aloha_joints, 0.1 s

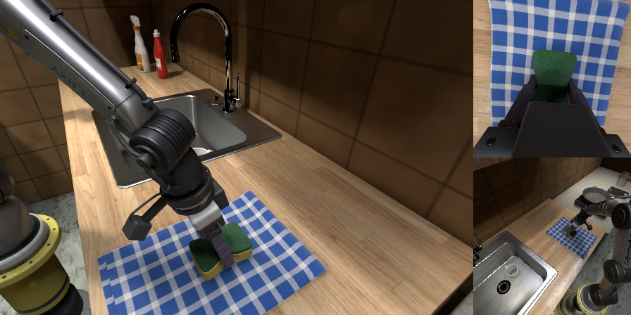R joints 44 15 12 107 17 37 -57, 341 -268 941, 26 0 -97, 0 -100 0, 48. Camera 215 -529 1320, 43 71 -56, 85 -52 0
[0.765, 0.255, 0.213, 1.862, 0.305, 0.639, -0.996, 0.59]

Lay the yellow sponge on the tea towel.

[0.767, 0.260, 0.221, 1.866, 0.311, 0.624, -1.006, 0.58]
